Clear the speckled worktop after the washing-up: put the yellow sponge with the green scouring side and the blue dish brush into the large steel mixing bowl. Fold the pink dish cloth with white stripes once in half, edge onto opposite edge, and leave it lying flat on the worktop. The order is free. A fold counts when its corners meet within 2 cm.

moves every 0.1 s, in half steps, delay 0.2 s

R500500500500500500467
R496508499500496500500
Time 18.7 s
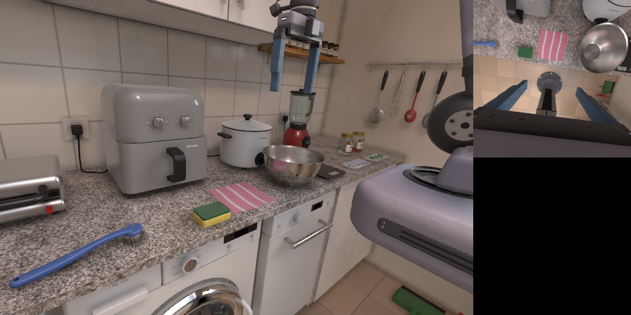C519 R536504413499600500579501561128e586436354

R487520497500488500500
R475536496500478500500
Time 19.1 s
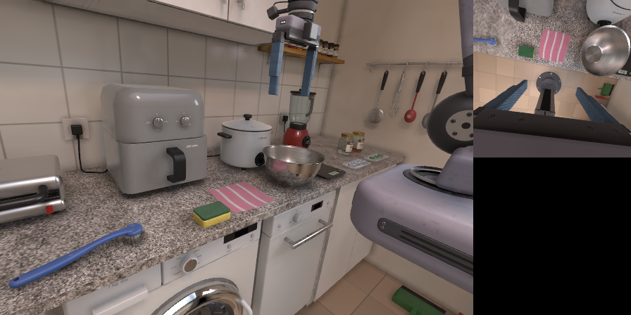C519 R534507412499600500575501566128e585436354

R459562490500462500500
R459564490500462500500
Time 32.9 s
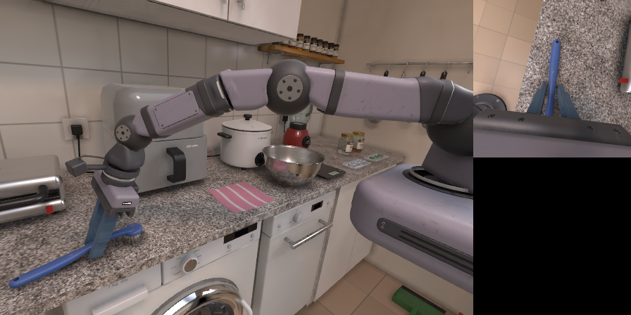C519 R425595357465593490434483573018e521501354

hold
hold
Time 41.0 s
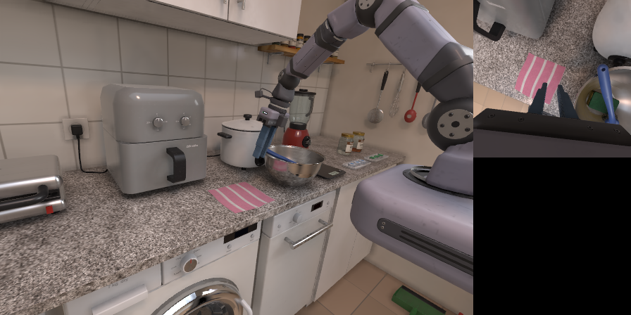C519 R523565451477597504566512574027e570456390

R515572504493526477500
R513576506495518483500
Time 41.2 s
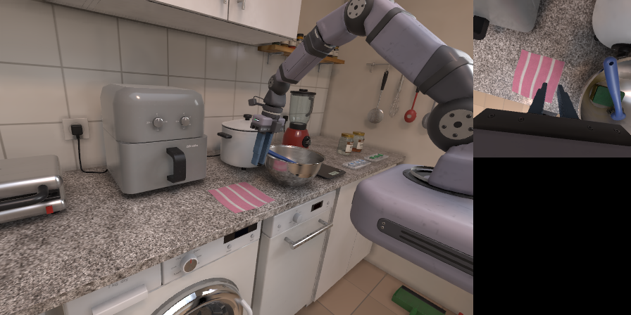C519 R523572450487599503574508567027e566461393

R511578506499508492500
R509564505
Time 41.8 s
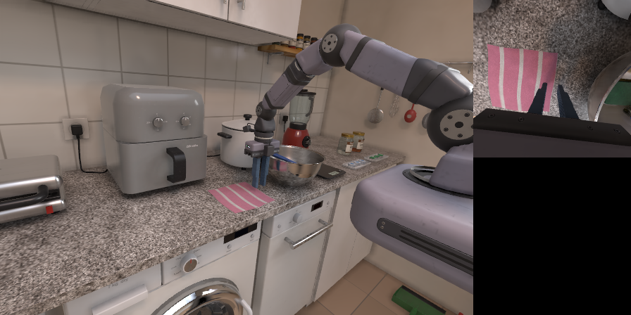C519 R527594452501600500583499556027e559476400

hold
R500506500500502500500
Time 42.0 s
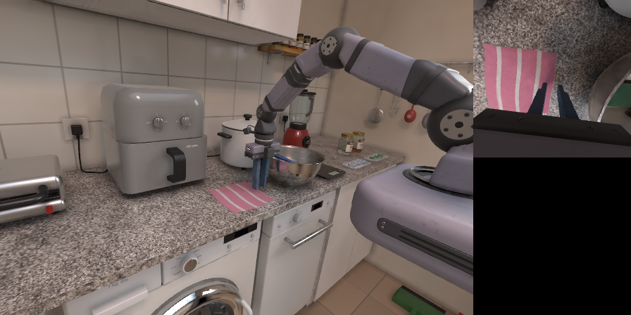C519 R527595452500600500583499556027e559477401

R500518500499502502500
R500522500
R500514500
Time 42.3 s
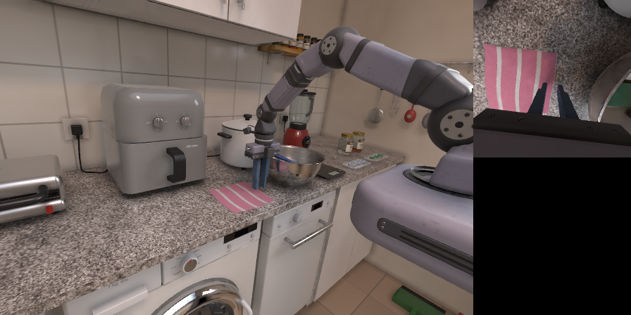C519 R527595452500600500583499556027e559477401

R500508500
hold
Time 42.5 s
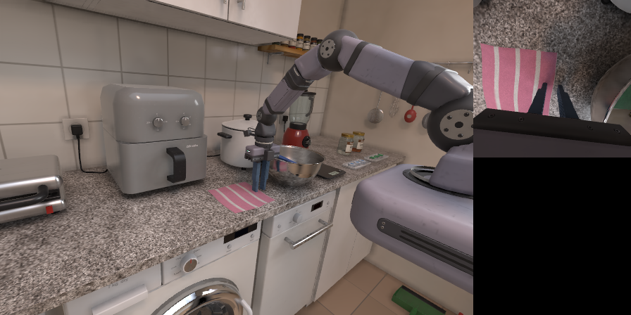C519 R527598452500600500583500555027e559478402

hold
hold
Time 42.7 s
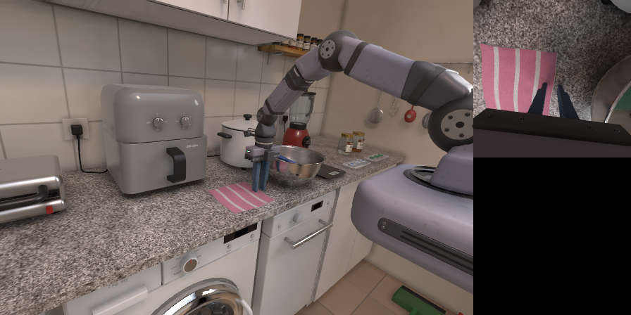C519 R527598452499600500583500555027e559479402

R498508499500500500494
R497506497
R495506496500500497490
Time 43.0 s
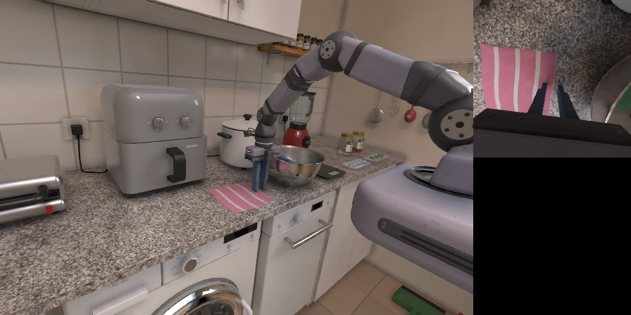C519 R527598452499600500583501555027e559479402

R494506495
R493506492500502500494
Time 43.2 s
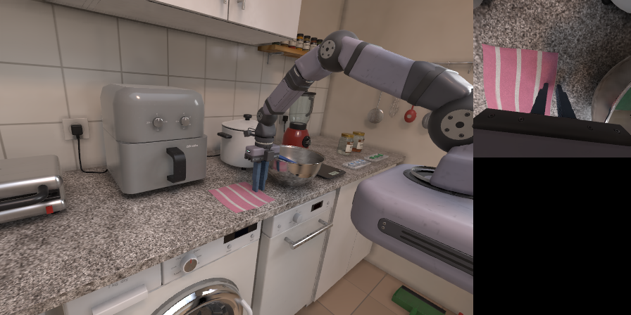C519 R526598452499600500583501555021e559479402

R493508492
R495506493500500500495
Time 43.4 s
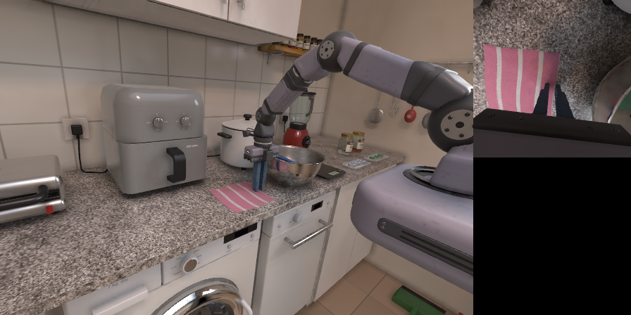C519 R526598452500600500583500555015e558479401

R492506494
R494508495
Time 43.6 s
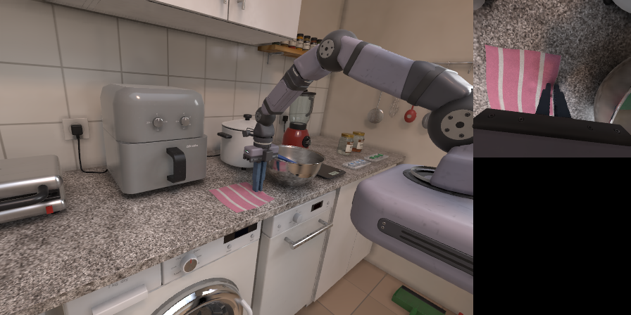C519 R525598451499600500584500555009e558478401

hold
hold
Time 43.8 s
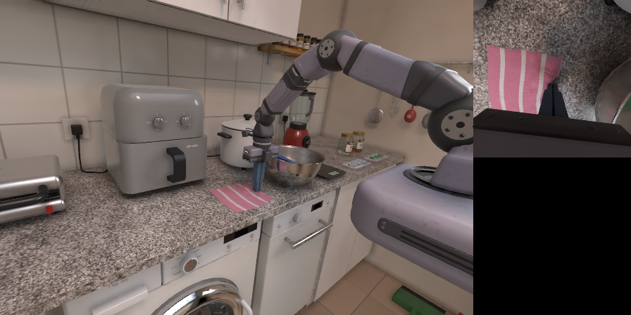C519 R525598451499600501583500555002e558478401

hold
hold
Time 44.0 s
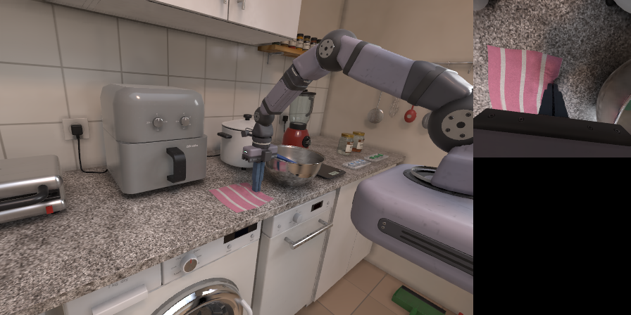C519 R524598451499600501583500555002e558478401

hold
R500506497502500491500
R498504496507500485500
R498500496512500479500
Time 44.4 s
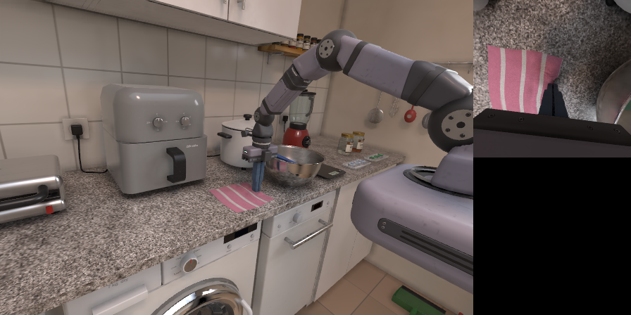C519 R524598451500600501584499555002e557478401

R498498496517500473500
R498494496518500468500
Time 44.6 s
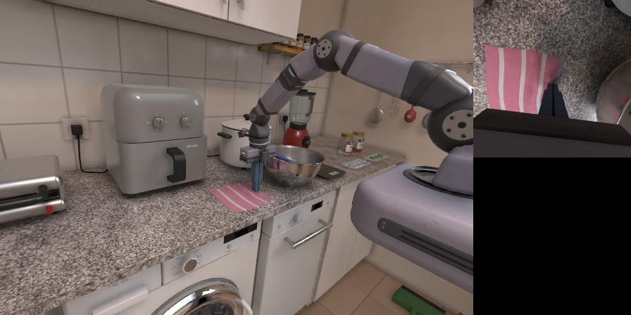C519 R524597450507600504583492555002e555479400

R497492497519500467500
R496490499522500466500
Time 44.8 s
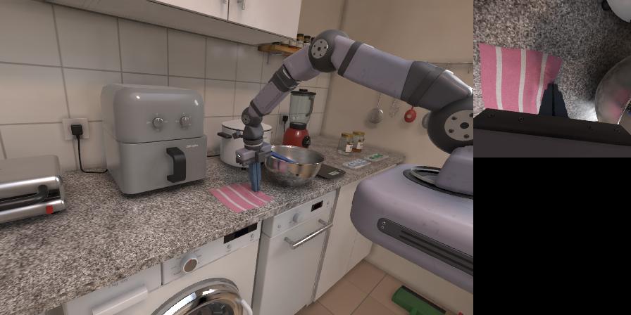C519 R524597450517598511582480554002e552479397

R496490499522498466500
R494492498521500468500
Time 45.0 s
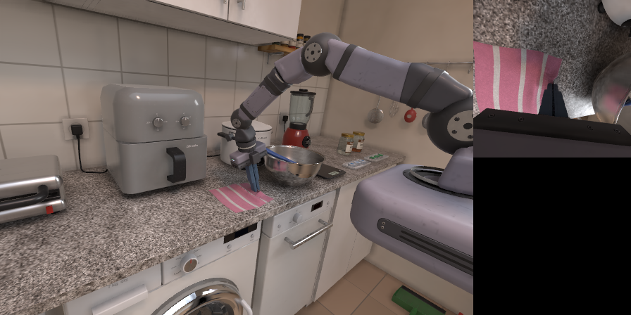C519 R524596450529594518578466552002e547482394

R494494498522500469500
R495494496522500469500
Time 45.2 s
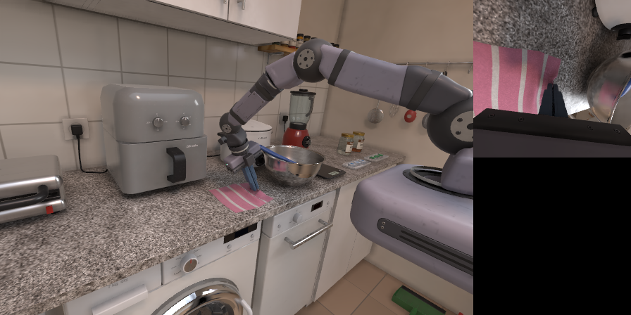C519 R523595449541588526573452549002e542486392

R494492495521500468500
R486494491521500468500
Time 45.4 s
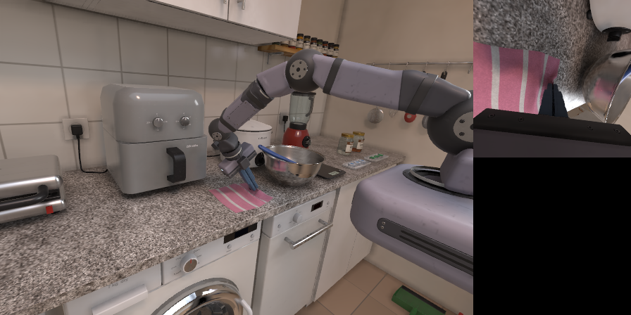C519 R523595449550580533566440544002e538492389

R477496487520500469500
R471496482515498479500
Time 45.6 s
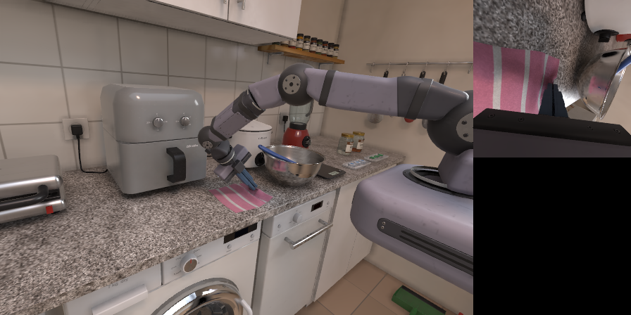C519 R522594448559570539559429539002e534499386

R471498479510498488500
R470500476501498498500
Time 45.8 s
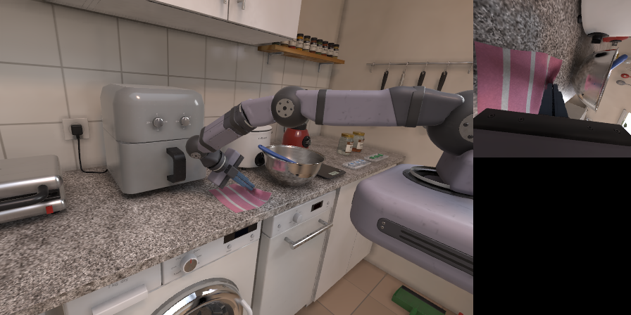C519 R519593446566561543551421534002e531511383

R469506475495498506500
R477502487497500507500
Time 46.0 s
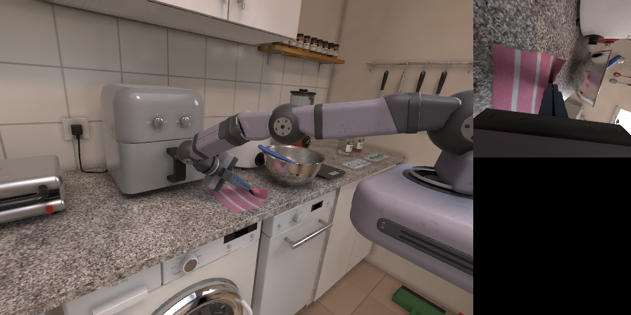C519 R516593444568558546548418532002e530521379

hold
hold
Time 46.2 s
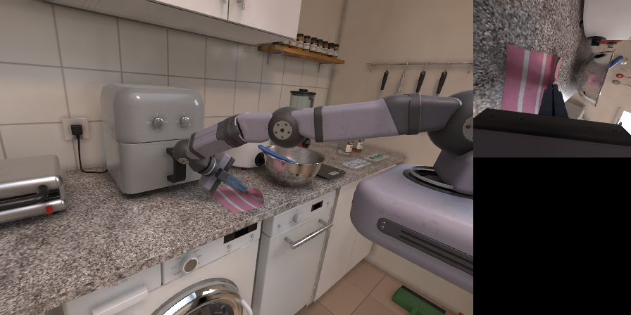C519 R512593441566561545550420534002e529522378

hold
hold
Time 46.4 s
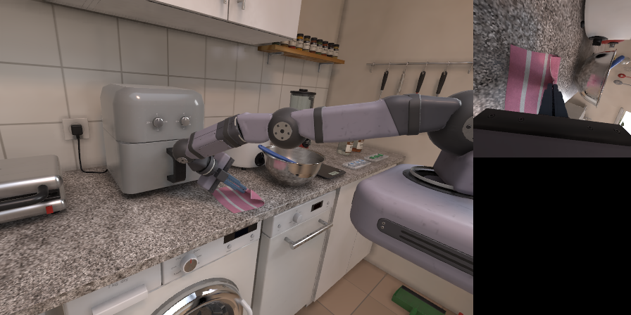C519 R512594441566561544551421534002e529523378

hold
R483498489499498504500
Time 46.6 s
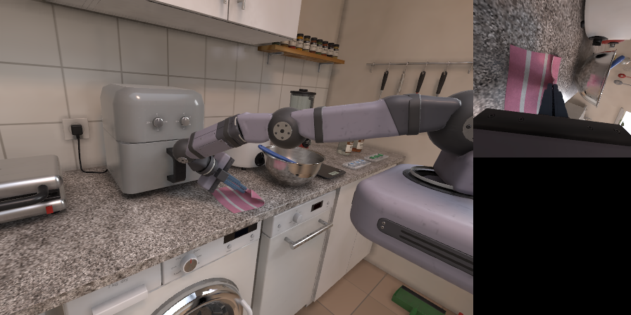C519 R512594441566561544551421534002e529522378

R468498476497498510500
R460498470494498513500
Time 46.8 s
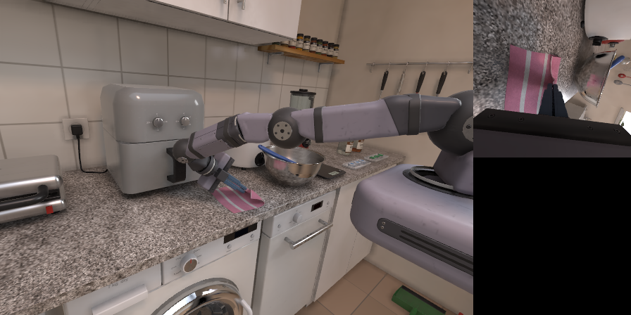C519 R512594441565561544551421534002e529522378

R458500469493498515500
R457502468492498517500
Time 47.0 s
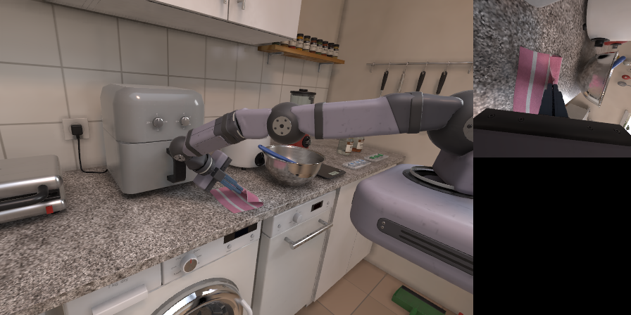C519 R508593438562565544554424536002e528520377

R454504468490498515500
R459504472491498514500
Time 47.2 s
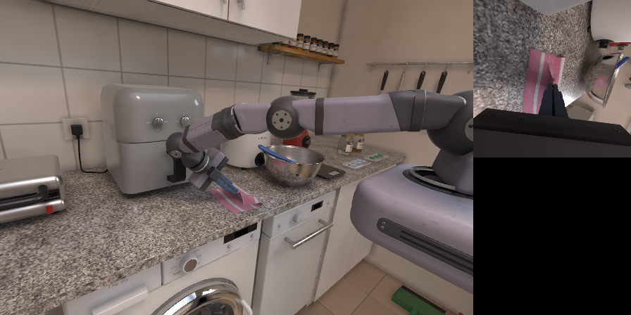C519 R503593434558570543558428538002e527517375

R466504475493500512500
R480502486495500509500
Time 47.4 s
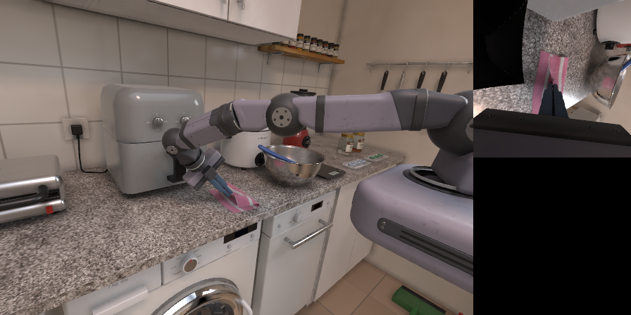C519 R498594431553574540562433541002e526515374

hold
R499500502
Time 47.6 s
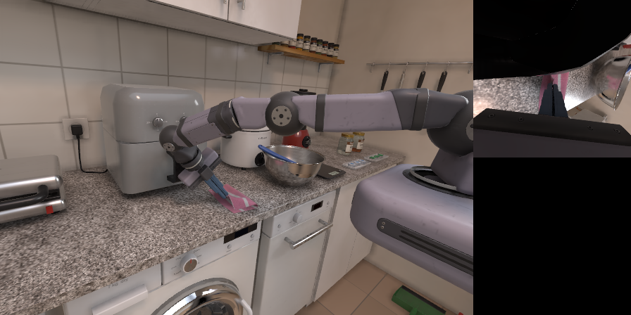C519 R495594428550577539564437543002e526514373

hold
R500500500
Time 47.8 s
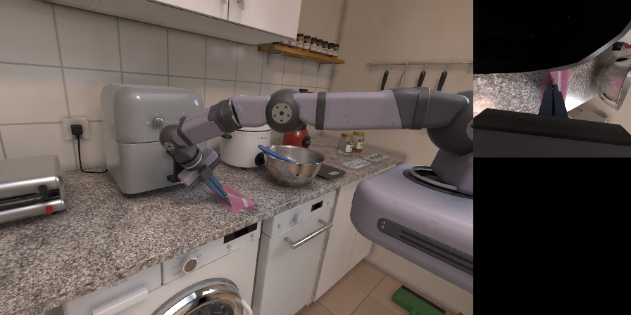C519 R495594428549578539565437543002e526513373

hold
R497500495499500502500
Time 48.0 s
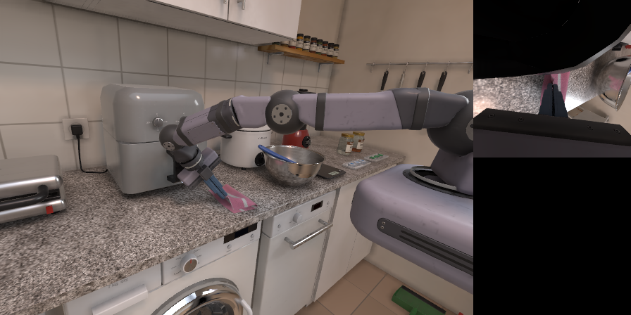C519 R494594428550578538565437543002e526513373

R493502492497500500508
R498500496
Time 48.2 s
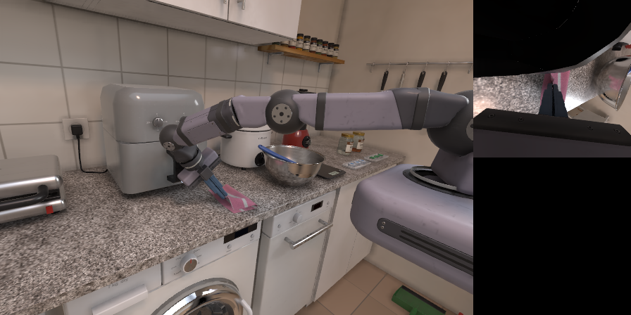C519 R495594428549578538565438543002e526513373

R506496502500500500515
R509492505
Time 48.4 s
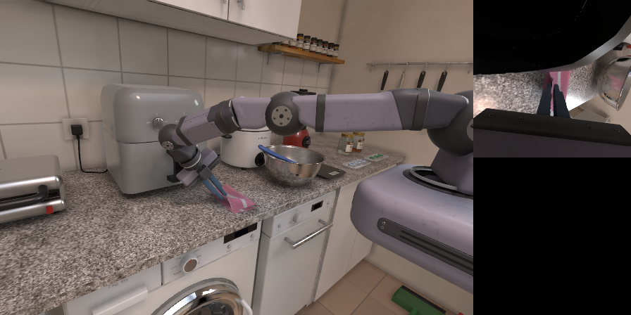C519 R494594427549578538565438544010e526514373

R507490503
R497480497
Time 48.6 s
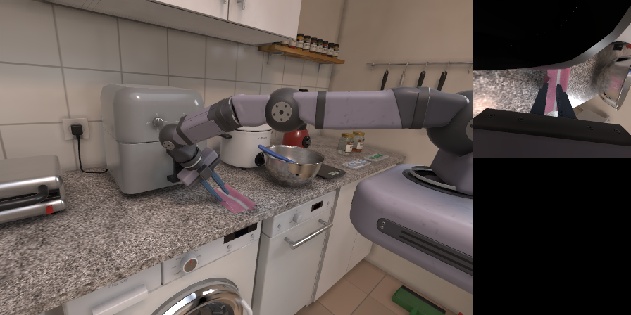C519 R495594428549578538565438544021e526512373

R486470489499500502538
R483460483497500503500
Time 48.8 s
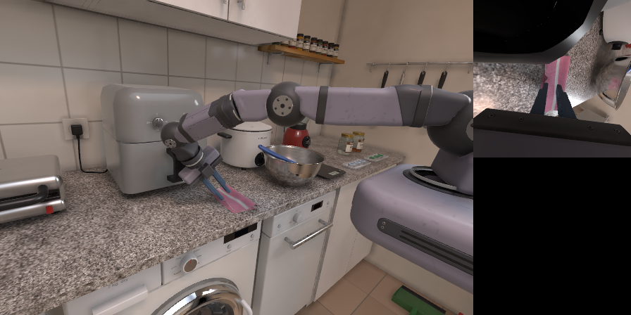C519 R495592428549578538565438544021e526509373

R488450483495502506500
R495434483490502512500
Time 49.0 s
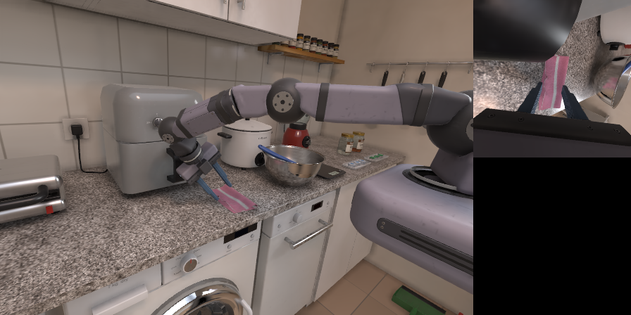C519 R493588426548579537566439544060e526508373

R501420483485502519500
R505414481482502519500
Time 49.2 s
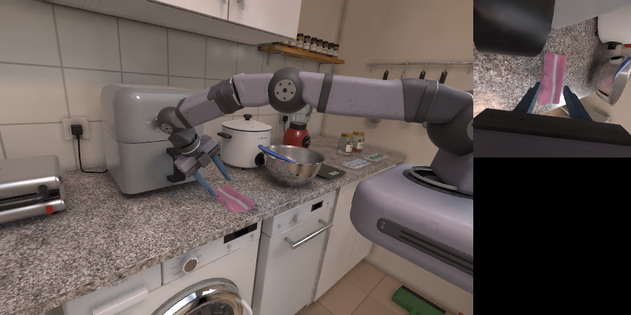C519 R492583424546581535568442545059e526502372

R507418482482502519500
R504436485486502514500
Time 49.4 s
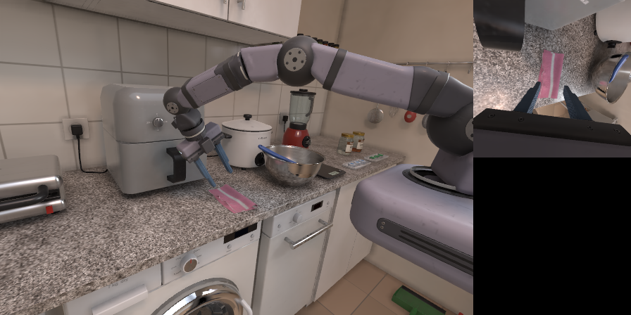C519 R492573423540587530572450548059e529489373

R503454490490502510500
R502478494
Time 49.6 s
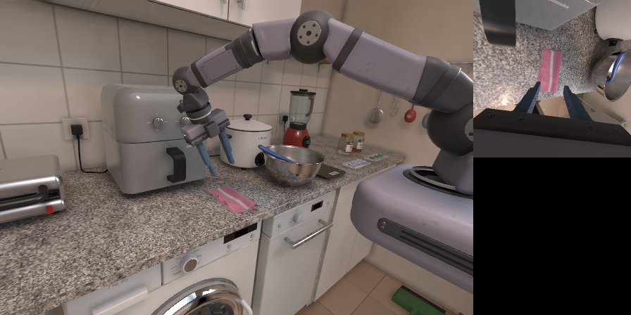C519 R493564421534591524576458551059e533478373

R500494500
hold
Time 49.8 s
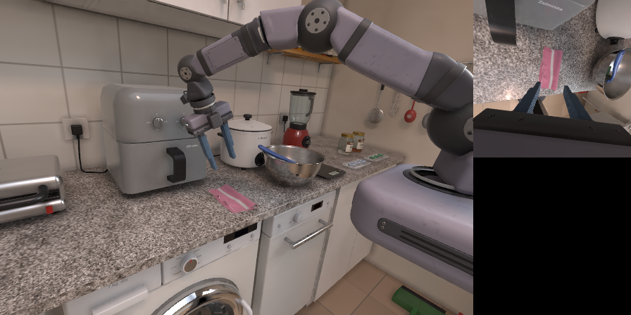C519 R493560420531593521577462552059e536473373

R500500500500500500500
hold
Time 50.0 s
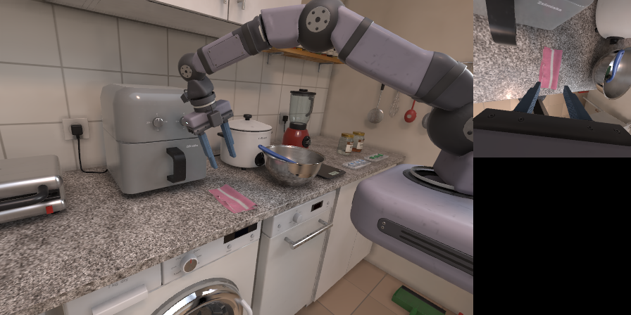C519 R493560420532593521577462552059e536472373

R500500500
hold
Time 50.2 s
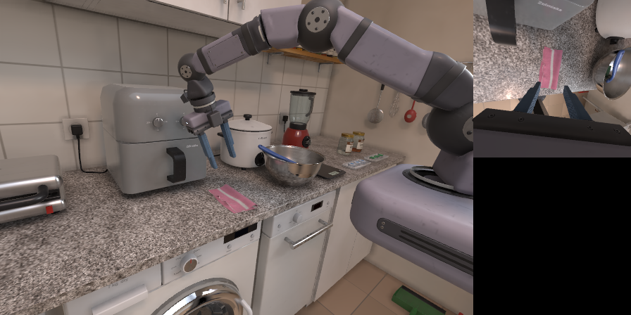C519 R493560420531593521577462552059e537472373

hold
hold
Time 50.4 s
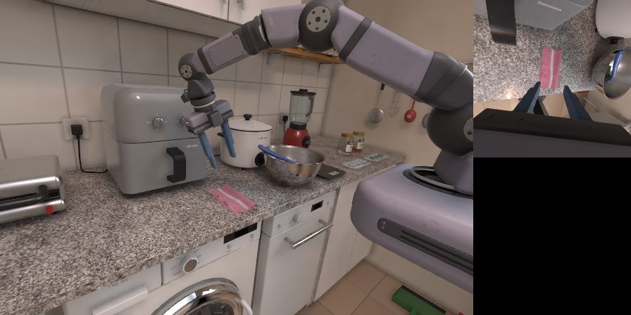C519 R493560420531593521577462552059e537472373

hold
hold
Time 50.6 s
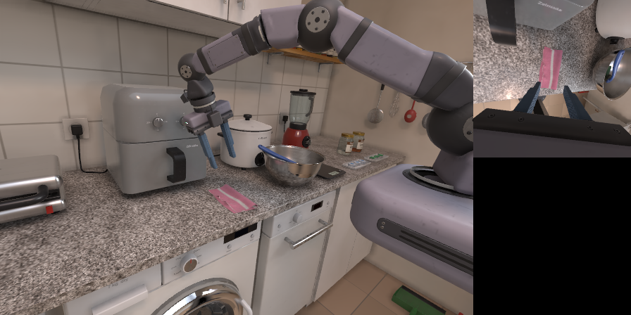C519 R493560420531593521577462552059e536472373

hold
hold
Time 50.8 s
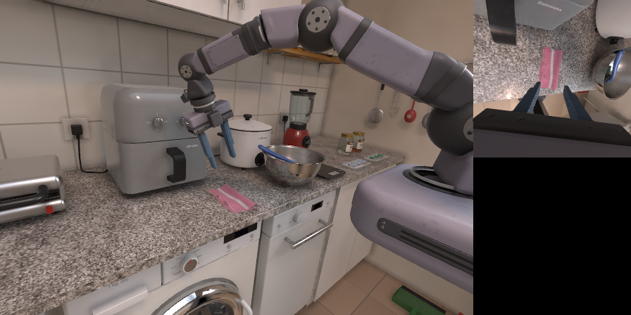C519 R493560420531593521577462552059e536472373

hold
hold
